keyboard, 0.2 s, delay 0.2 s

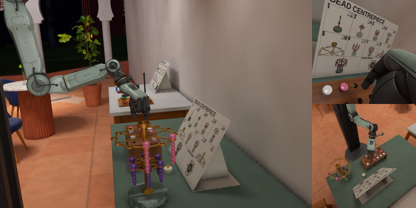R -94 386 1368, 2 100 -2, 82 -3 -58, 22, tips 19 27 148, 20 85 150, 8 53 90, -13 48 79. Camera 594, -1 23 97, 100 5 0

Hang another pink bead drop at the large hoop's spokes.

> f26 w7 x1
